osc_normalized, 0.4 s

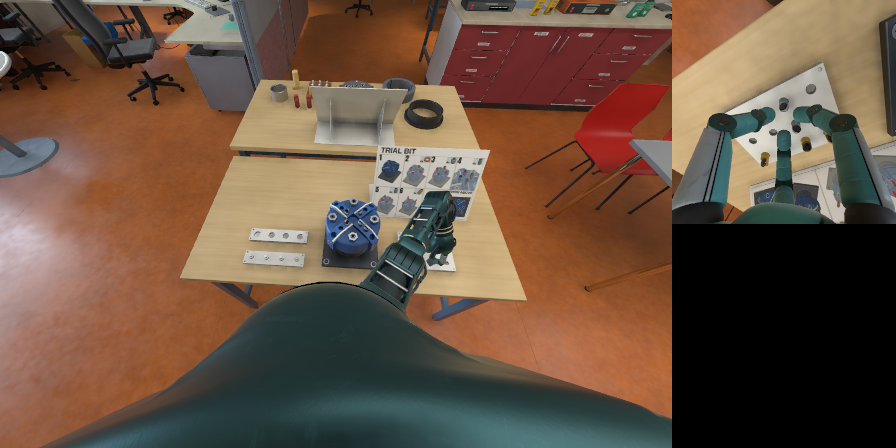R 400 -365 85, 0 0 -100, 92 40 0, 26, tips 0 -21 152, 19 11 152, -19 11 152. Camera 98 -7 835, 53 -5 -85, -9 -100 0

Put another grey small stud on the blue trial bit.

[0.001, 0.005, -0.113, 0.000, 0.000, 0.000, 0.65, 0.000, 0.000, 0.000, 0.000, 0.000, 0.000, 0.000, 0.000, 0.000]
